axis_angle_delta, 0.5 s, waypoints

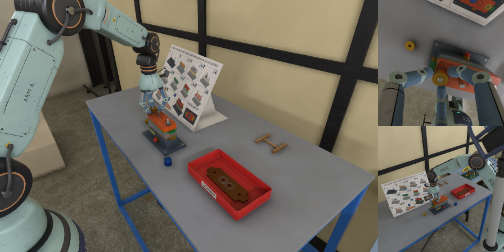R 445 332 124, 0 2 -100, -9 -100 -1, 34, tips 0 -25 146, 21 10 145, -22 14 146. Base. Camera 201 -495 568, 36 76 -53, 89 -45 -4

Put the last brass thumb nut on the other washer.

position: 0.0 0.0 0.9; gripper: 3.8; thumb: 0.0 -0.2 0.1; index: 0.2 0.4 0.2; middle: -0.1 0.0 0.0
base: 0.0 0.0 0.0
